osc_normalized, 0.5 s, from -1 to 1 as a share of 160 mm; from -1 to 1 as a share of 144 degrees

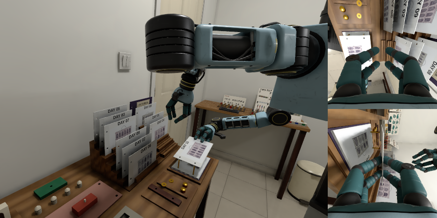R 377 110 91, -27 95 -15, -7 14 99, 0, tips 18 -5 130, 19 6 130, -19 5 130, -19 -6 130. L 383 274 235, 21 10 -97, 88 41 23, 12, tips 18 14 131, 19 -14 131, -19 -14 131, -19 14 131. Base. Camera -101 684 454, 78 -56 -28, -56 -83 8

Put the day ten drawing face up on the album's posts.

[0.003, 0.025, -0.070, 0.000, 0.000, 0.002, 1.00, 0.000, 0.000, 0.000, 0.000, 0.000, 0.000, 0.000, 0.000, 0.000, 0.000, 0.000, 0.000, 0.147, 0.710, -0.134, 0.017, -0.034, 0.000, 0.78, 0.000, 0.000, 0.000, 0.000, 0.000, 0.000, 0.000, 0.000, 0.000, 0.000, 0.000, 0.000, 0.000, 0.000, 0.000]
